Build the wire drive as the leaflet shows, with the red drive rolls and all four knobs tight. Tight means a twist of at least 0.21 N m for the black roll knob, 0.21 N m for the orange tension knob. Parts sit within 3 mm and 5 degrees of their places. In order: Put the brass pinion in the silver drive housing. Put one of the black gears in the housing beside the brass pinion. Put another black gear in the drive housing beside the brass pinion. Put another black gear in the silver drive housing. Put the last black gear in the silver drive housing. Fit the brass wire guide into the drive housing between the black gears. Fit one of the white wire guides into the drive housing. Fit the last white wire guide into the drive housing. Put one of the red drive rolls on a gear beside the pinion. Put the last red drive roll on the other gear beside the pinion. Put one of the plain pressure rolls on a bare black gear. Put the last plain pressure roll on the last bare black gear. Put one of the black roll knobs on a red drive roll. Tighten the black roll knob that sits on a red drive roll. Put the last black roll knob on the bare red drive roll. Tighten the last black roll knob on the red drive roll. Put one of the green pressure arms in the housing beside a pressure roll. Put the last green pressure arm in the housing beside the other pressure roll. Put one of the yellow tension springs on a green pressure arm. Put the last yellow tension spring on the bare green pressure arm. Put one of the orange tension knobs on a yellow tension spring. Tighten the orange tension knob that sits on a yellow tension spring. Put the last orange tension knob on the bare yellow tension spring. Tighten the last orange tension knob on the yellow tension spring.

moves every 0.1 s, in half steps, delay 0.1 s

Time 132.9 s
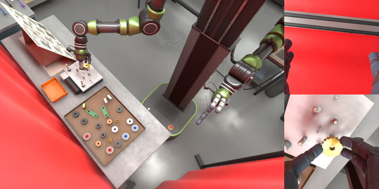C565 R436726402500600501519499598029t500476645i512522646m488522646e525661426 L578661303434493426495600495126t500575645i512426647m488426647e679631402

hold
R498510499501500498500
R494522498499500496500
R494532498
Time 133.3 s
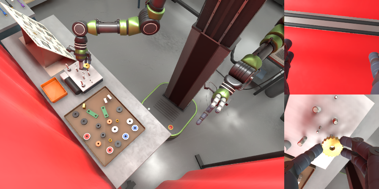C565 R435728401501600501519498598029t500476645i512522646m488522646e523661426 L578661303434493426495600495126t500575645i512426647m488426647e679631402

R496530499
R502522501
hold
hold
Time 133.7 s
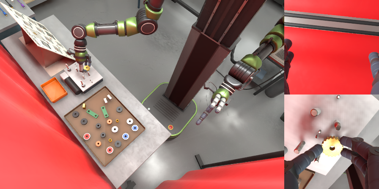C565 R435732401502600501519499598029t500476645i512522646m488522646e522661426 L578661303434493426495600495126t500575645i512426647m488426647e679631402

hold
hold
R500504500
R500510500
R500514500
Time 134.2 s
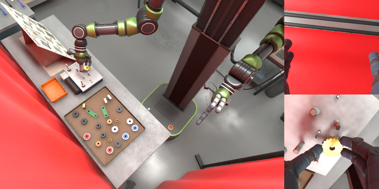C565 R435733401502600501519499598029t500476645i512522646m488522646e521661426 L578661303434493426495600495126t500575645i512426647m488426647e679631402

R500512500
R502508501
hold
hold
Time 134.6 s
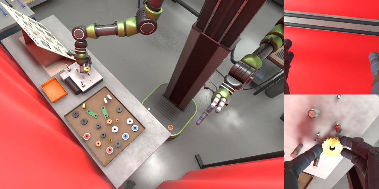C565 R435735401502600501519499598029t500476645i512522646m488522646e521661426 L578661303434493426495600495126t500575645i512426647m488426647e679631402

hold
R500504500
R501512498
hold
R503506499
